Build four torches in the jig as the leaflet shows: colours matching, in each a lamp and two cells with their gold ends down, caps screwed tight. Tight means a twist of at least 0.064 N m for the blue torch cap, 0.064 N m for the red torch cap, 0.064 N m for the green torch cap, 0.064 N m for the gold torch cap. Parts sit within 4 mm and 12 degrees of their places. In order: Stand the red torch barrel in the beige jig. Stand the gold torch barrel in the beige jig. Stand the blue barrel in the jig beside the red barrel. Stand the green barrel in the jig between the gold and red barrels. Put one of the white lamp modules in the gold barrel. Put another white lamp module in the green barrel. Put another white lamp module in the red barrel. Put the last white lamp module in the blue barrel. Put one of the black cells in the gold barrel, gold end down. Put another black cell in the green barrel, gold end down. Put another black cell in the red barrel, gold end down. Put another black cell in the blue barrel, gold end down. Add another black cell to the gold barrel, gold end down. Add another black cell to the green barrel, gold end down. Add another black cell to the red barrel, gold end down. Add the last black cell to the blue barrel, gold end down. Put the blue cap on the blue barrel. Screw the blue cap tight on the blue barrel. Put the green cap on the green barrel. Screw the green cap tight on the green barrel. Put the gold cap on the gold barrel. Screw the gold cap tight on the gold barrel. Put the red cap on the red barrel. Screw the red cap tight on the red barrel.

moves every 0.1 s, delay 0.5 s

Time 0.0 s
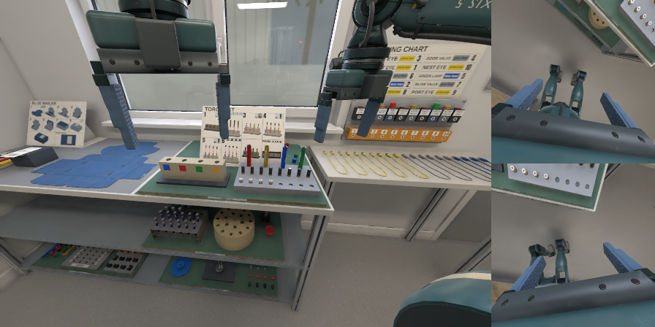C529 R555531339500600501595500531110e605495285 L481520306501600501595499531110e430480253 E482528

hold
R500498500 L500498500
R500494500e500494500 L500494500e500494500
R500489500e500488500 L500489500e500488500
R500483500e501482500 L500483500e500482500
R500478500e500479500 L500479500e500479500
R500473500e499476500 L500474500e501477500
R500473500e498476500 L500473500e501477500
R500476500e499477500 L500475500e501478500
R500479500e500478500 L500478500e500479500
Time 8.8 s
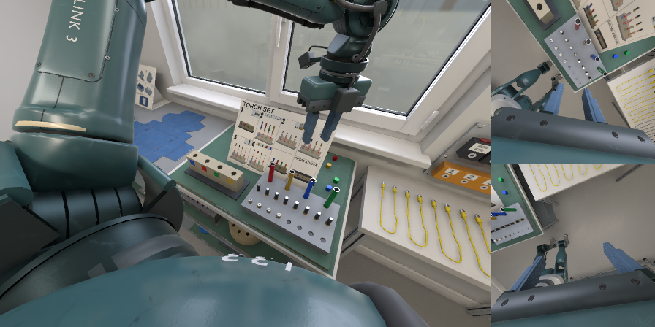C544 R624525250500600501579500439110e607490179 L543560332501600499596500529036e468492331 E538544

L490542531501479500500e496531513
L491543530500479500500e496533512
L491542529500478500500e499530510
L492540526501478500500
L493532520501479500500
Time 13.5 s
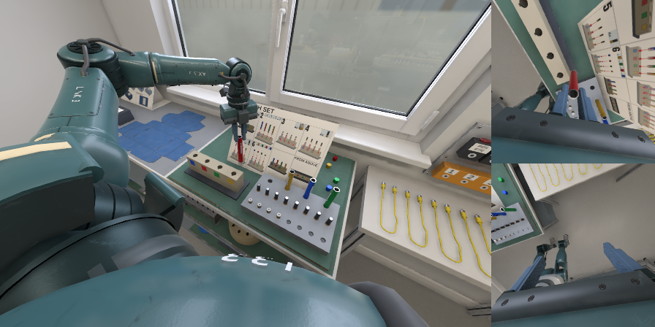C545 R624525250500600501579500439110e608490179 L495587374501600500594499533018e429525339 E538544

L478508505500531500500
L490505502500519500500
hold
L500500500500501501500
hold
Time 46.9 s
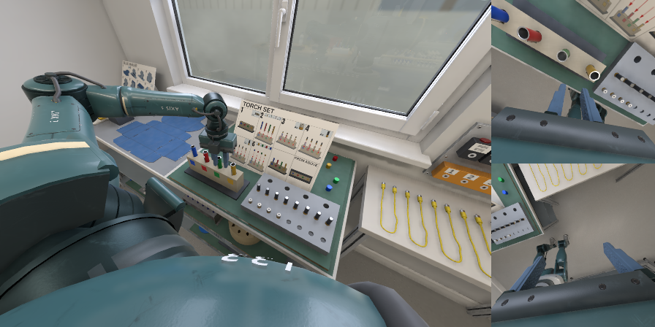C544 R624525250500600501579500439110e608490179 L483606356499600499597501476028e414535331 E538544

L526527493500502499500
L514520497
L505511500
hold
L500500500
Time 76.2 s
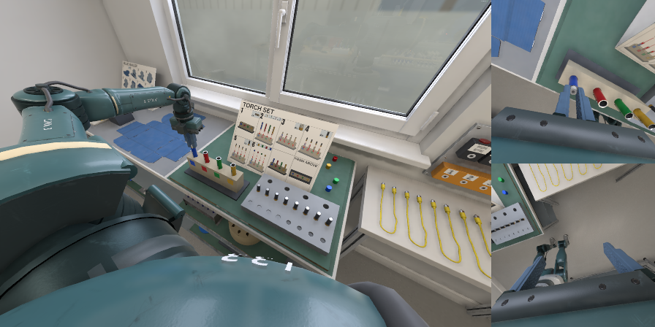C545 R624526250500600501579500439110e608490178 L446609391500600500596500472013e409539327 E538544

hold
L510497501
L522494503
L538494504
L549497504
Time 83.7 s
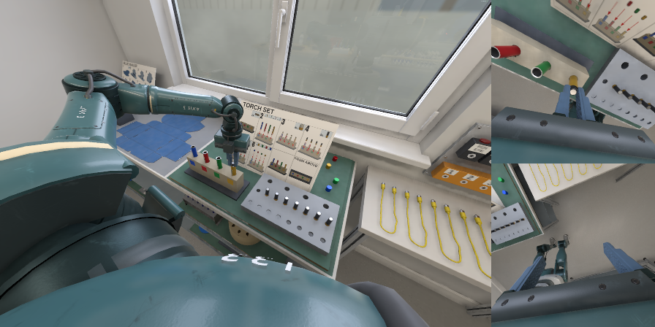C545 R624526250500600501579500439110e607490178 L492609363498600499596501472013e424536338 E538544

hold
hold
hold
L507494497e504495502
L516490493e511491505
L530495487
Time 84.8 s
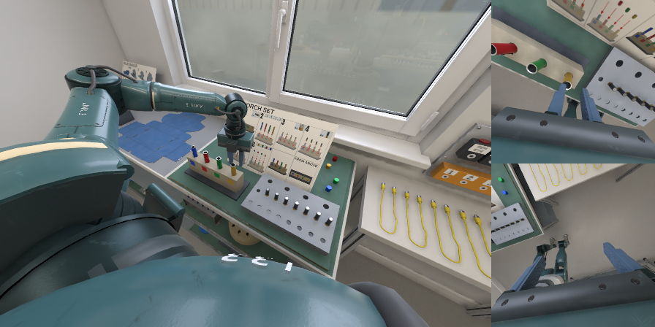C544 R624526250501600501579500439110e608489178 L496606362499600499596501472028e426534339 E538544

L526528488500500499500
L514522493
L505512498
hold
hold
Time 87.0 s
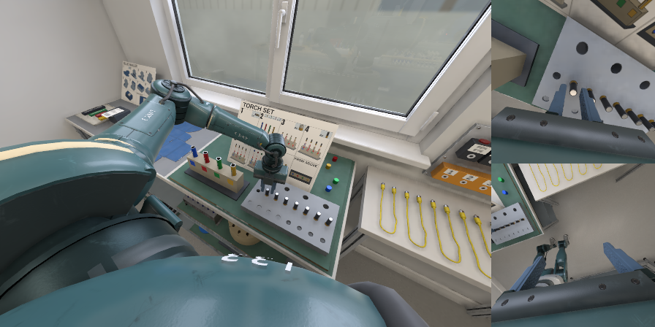C545 R624526250500600501579500439110e608490178 L525631349500600500596500472022e458543347 E538544

L500500500500500499504
hold
hold
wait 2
L500490500
L499478501
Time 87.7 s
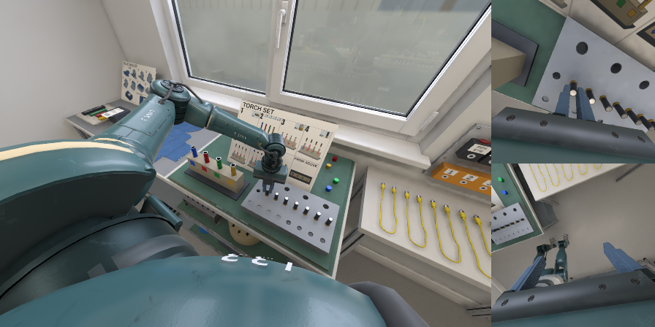C545 R624526250500600501579500439110e608490178 L525631349500600500596499472013e457543347 E538544

L496463506
L492456511500500501500
L486455520
L479460526
L472466531500500500500
L468471532e471488492
L463476530
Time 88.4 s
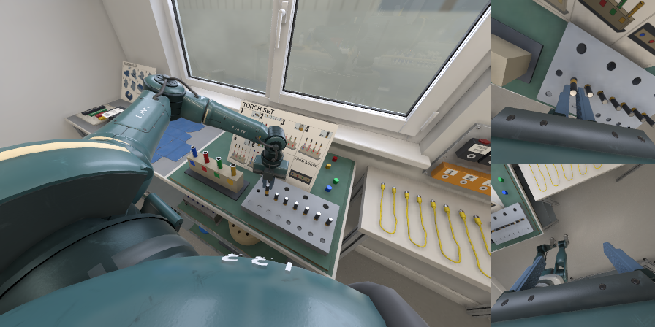C545 R624526250500600501579500439110e608490178 L524623350501600500596499472013e454539347 E538544

L458479526
L453483520
L450487515
L449492509
L452497504
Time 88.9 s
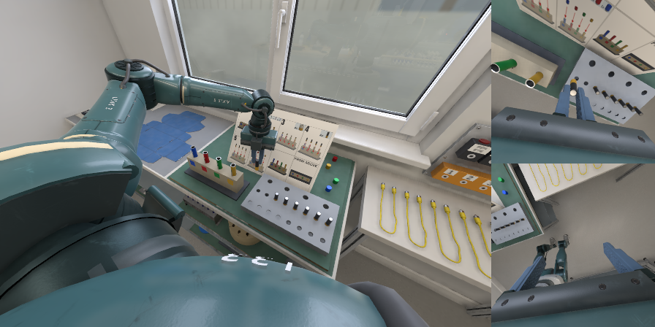C545 R624526250500600501579500439110e608490178 L511601365501600500596499472013e438531343 E538544

L463502501
L476505500
L489505500
hold
hold
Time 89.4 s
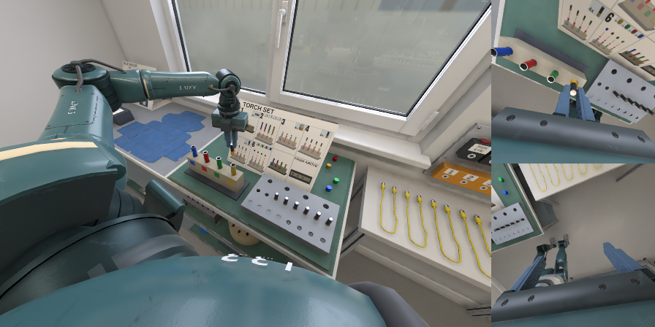C545 R624526250500600501579500439110e608490178 L485594372500600500596500472013e418534334 E538544

hold
L500505500499500501500
L499511500498500501500
L500513500498500501500
L500512499
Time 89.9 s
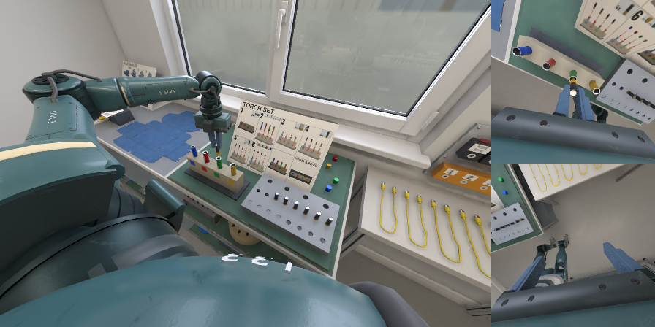C545 R624526250500600501579500439110e607490178 L476595373500600500596500472013e414536331 E538544

L500515499
L500519499
L500520500
L500517500
L500510500
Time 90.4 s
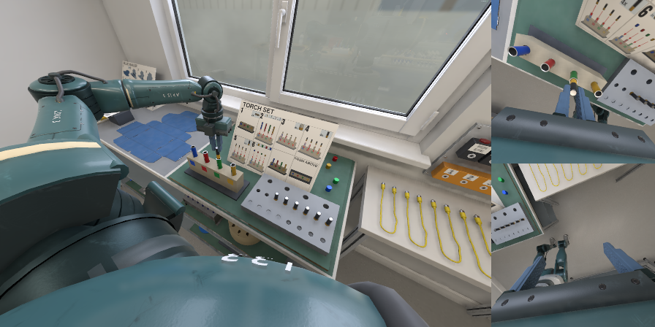C545 R624526250500600501579500439110e607490178 L476600373499600498596501472013e415536332 E538544

hold
hold
hold
L500500500500500500515
hold
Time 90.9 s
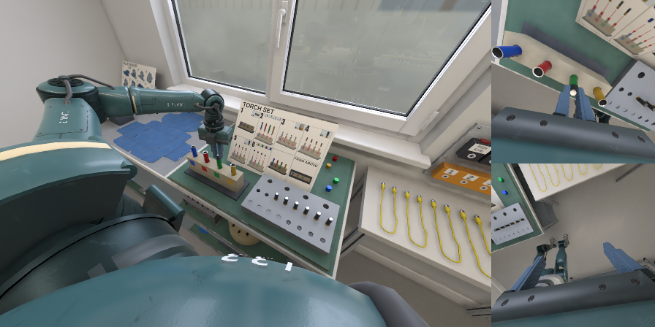C545 R624526250500600501579500439110e607490178 L476609372499600498596501472013e416538333 E538544

hold
hold
hold
hold
L504492498
L511485494e504493502
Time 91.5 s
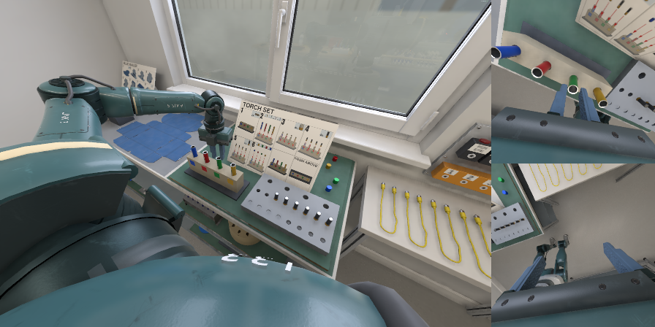C545 R624526250500600501579500439110e607490178 L476609373499600498596501472028e416538333 E538544

L525484487e511490507
L538488481
L545495477500500500500
L546500476
L546505476
L546508476501500499500
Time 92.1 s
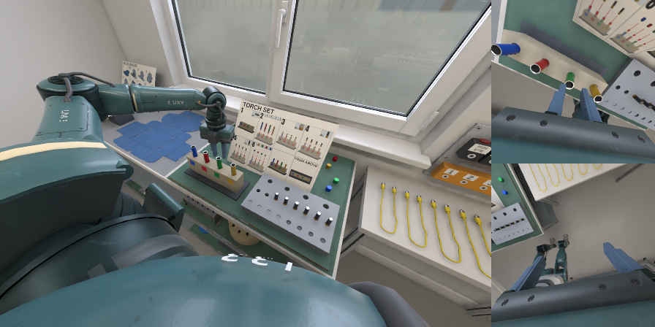C545 R624526250501600501579500439110e608490178 L480605371499600498596501472028e417537333 E538544

L546512476e541498514
L545514477e543498512
L544518478e544503510
L542522479e543506507
L537528481501500499500
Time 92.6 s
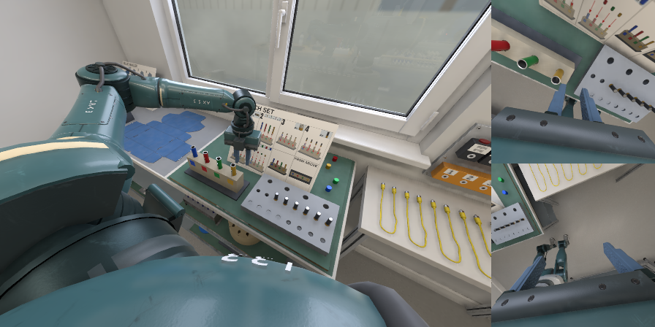C545 R624526250501600501579500439110e608490178 L505605358499600499596501472028e435534342 E538544

L531531484
L520527489
L510521495
L503511499
L500504500
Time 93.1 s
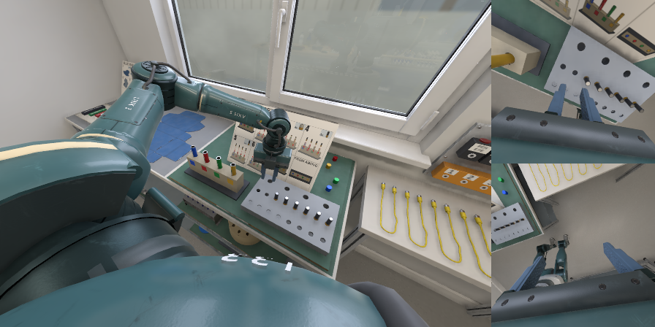C545 R624525250500600501579500439110e607489178 L526613347499600499596501472028e453533347 E538544

hold
hold
hold
L500506500
L500513500
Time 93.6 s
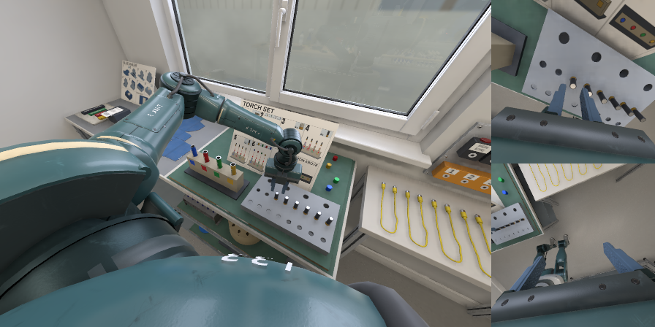C545 R624525250500600501579500439110e607489179 L534623344500600500596500472028e465539347 E538544

L500516500
L500513500
L500508500
hold
L500500500
L500500500500500500481
hold
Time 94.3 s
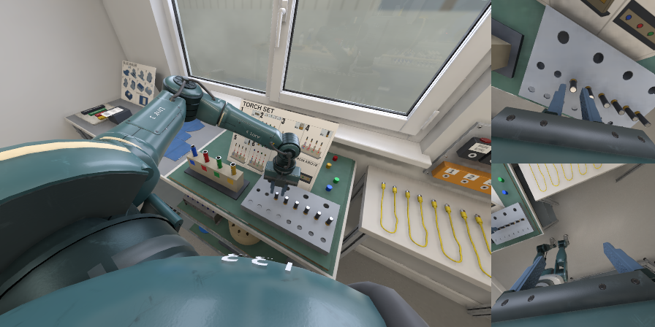C545 R624525250500600501579500439110e607489179 L534628344500600500596500472028e466542347 E538544

hold
hold
hold
hold
L500499500500500500495
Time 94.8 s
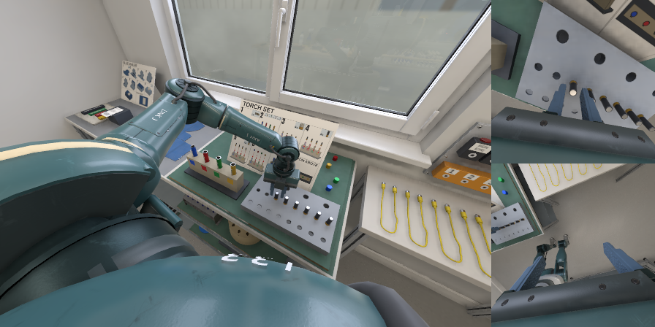C545 R624525250500600501579500439110e607489179 L534630344500600500596500472023e466542347 E538544

L500499500500500500504
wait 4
L500490500
L499478501
L494465507
L487458513
L480458522
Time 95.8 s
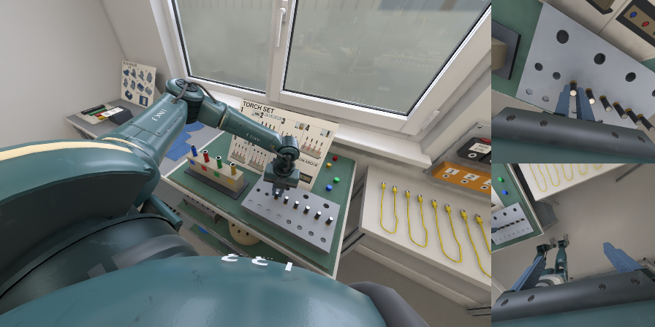C545 R624525250500600501579500439110e607489179 L534629344500600500596500472013e466542347 E538544

L473464528e468483497
L468471532e465485495
L464475533500500500500
L462480532
L459481532
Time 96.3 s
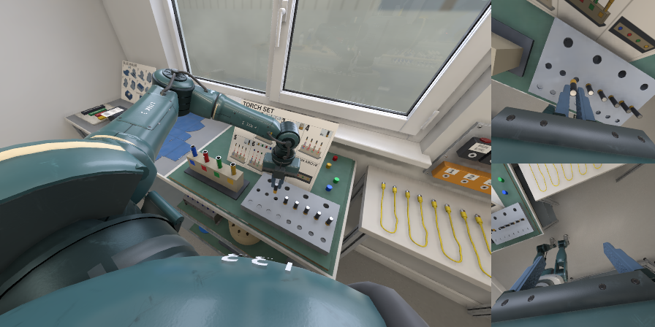C545 R624525250500600501579500439110e607489179 L530614347500600500596500472013e457535347 E538544

L457484529
L455486526
L453489524
L450491521
L449493517e468503483
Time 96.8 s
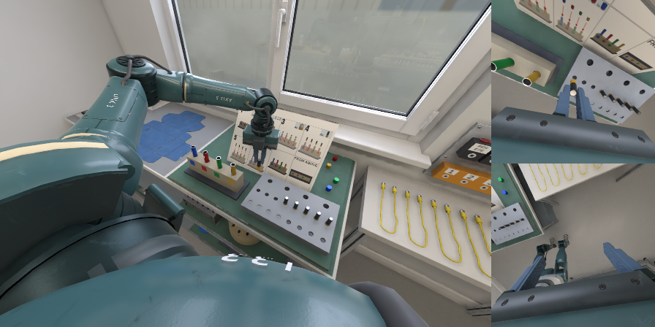C545 R624526250500600501579500439110e607490178 L512601364500600500596499472013e439531343 E538544

L448494514e470502482
L448497512
L451500510
L463504507
L476506504
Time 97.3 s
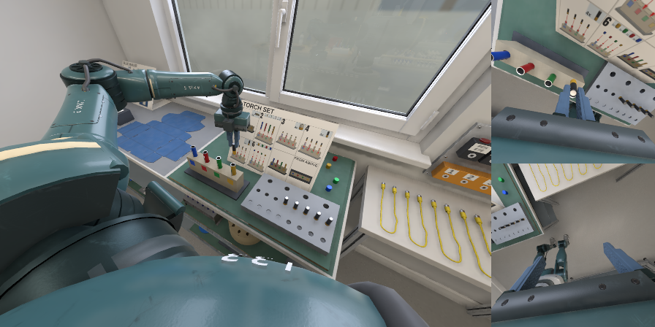C545 R624526250500600501579500439110e607490178 L490595375500600500596500472013e425533338 E538544

L489505502
hold
hold
hold
L500505500499500500500
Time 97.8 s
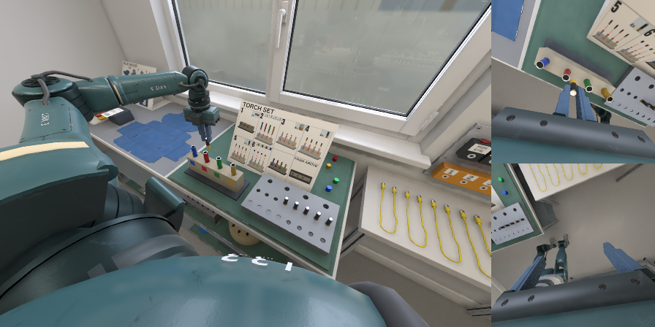C545 R624526250500600501579500439110e608490178 L465594381500600500596500472013e411536328 E538544

L500510500498500501500
L500512500
L500512500
L499516500
L499519500
L500520500
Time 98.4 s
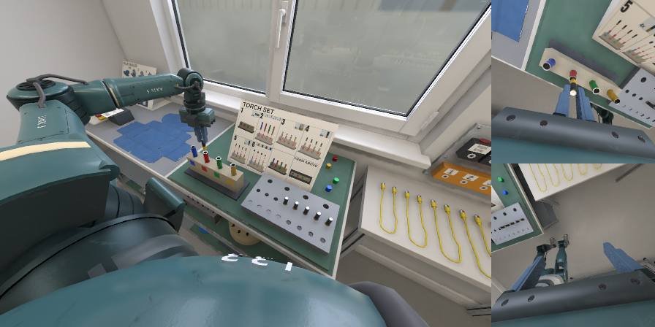C545 R624526250500600501579500439110e608490178 L462596382500600500596500472013e410537328 E538544

L500516500
L500510500
hold
hold
hold
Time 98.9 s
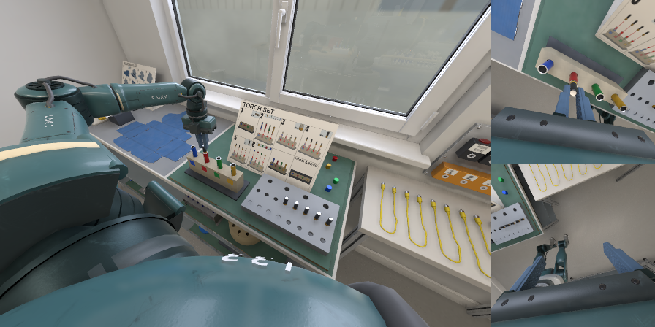C545 R624526250500600501579500439110e608490178 L461604382499600498596501472013e411538329 E538544

L500500500499500500515
hold
L500500500500500500500
hold
hold
hold
